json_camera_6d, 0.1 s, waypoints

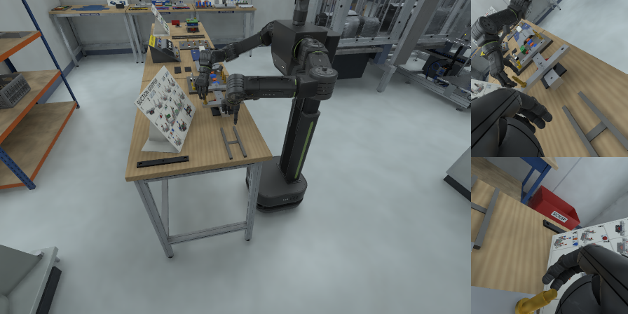R -170 -338 1215, -3 76 65, -28 61 -74, 41, tips 12 13 104, 20 66 105, 5 66 105, -8 33 55, -18 32 50. L -10 -171 934, -2 74 67, 23 66 -72, 64, tips 12 -1 105, 17 -77 105, 4 -77 105, -11 -78 102, -23 -79 90. Base. Camera 1595, 2 -74 -67
{"right": {"position": [-0.170, -0.338, 1.215], "rotation": [0.958, 0.209, -0.196, -0.285, 0.613, -0.737], "gripper": 0.041, "thumb": [0.012, 0.013, 0.104], "index": [0.020, 0.066, 0.105], "middle": [0.005, 0.066, 0.105], "ring": [-0.008, 0.033, 0.055], "little": [-0.018, 0.032, 0.050]}, "left": {"position": [-0.010, -0.171, 0.934], "rotation": [0.973, -0.138, 0.187, 0.231, 0.658, -0.716], "gripper": 0.064, "thumb": [0.012, -0.001, 0.105], "index": [0.017, -0.077, 0.105], "middle": [0.004, -0.077, 0.105], "ring": [-0.011, -0.078, 0.102], "little": [-0.023, -0.079, 0.090]}, "base": [0.000, 0.000, 0.000]}

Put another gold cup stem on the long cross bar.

{"right": {"position": [-0.169, -0.363, 1.191], "rotation": [0.958, 0.209, -0.196, -0.285, 0.613, -0.737], "gripper": 0.041, "thumb": [0.012, 0.013, 0.104], "index": [0.020, 0.066, 0.105], "middle": [0.005, 0.066, 0.105], "ring": [-0.008, 0.033, 0.055], "little": [-0.018, 0.032, 0.049]}, "left": {"position": [-0.010, -0.172, 0.934], "rotation": [0.973, -0.138, 0.187, 0.231, 0.657, -0.717], "gripper": 0.064, "thumb": [0.013, -0.001, 0.105], "index": [0.017, -0.078, 0.105], "middle": [0.004, -0.077, 0.105], "ring": [-0.011, -0.078, 0.102], "little": [-0.023, -0.079, 0.091]}, "base": [-0.001, 0.000, 0.000]}
